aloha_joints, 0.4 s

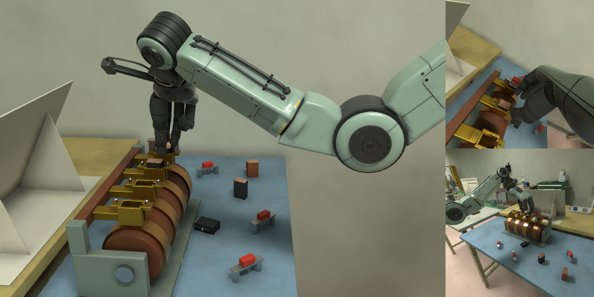R joints 8 38 81 -38 -104 73, 715 -216 1026, 13 -2 -99, -6 -100 1, 33, tips 20 30 149, 31 82 150, 9 82 150, -13 48 80. Torso joints 699. Base. Camera 528 546 1332, 8 -92 -38, -100 -8 -1
[0.146, 0.667, 1.407, -0.669, -1.814, 1.279, 0.29, 0.020, 0.030, 0.149, 0.031, 0.082, 0.150, 0.009, 0.082, 0.150, -0.013, 0.048, 0.080, 0.699, 0.000, 0.000, 0.000]

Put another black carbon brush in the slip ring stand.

[0.194, 0.595, 1.551, -0.691, -1.925, 1.222, 0.29, 0.020, 0.030, 0.149, 0.031, 0.083, 0.150, 0.008, 0.083, 0.150, -0.014, 0.048, 0.080, 0.699, 0.000, 0.000, 0.000]
